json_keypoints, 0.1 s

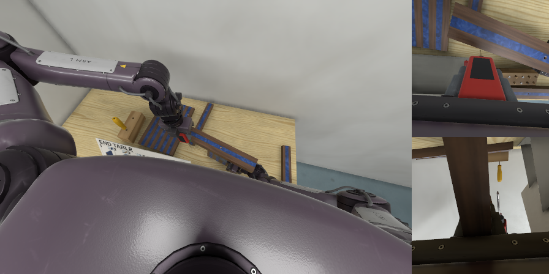R 355 13 111, 25 97 1, -97 25 0, 22. L 336 171 270, 4 -10 -99, 2 -99 10, 42. Base. Camera 114 16 788, 42 11 -90, 25 -97 0
{"right": {"points": [324.7, -103.0, 110.3, 374.9, 8.0, 111.2, 334.5, 18.5, 111.2]}, "left": {"points": [331.4, 183.0, 388.8, 337.0, 140.0, 272.8, 335.5, 201.4, 266.4]}, "base": [0.0, 0.0, 0.000]}

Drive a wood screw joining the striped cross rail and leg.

{"right": {"points": [324.9, -102.3, 110.5, 364.3, 11.5, 110.6, 344.9, 16.4, 110.8]}, "left": {"points": [308.7, 125.0, 393.5, 312.6, 88.6, 276.3, 311.3, 140.2, 271.7]}, "base": [0.1, -0.1, 0.000]}
